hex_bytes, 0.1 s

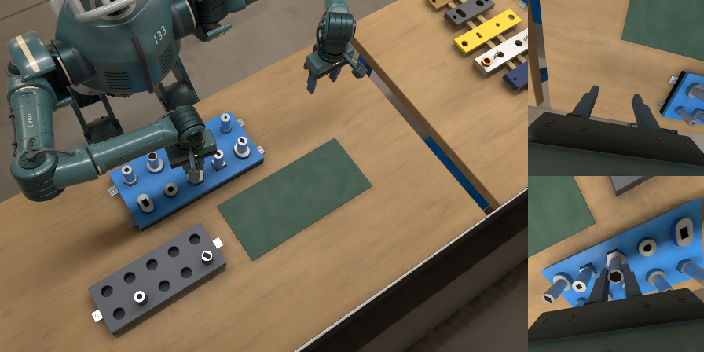R -98 1158 539, 0 100 0, -92 0 -39, 24. L 218 1096 757, -1 100 0, -84 0 -55, 60. Base. Camera 1253, 6 91 41, 100 -6 0

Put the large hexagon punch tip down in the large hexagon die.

8007FF81F800800800FE6800800800800800800756800800800
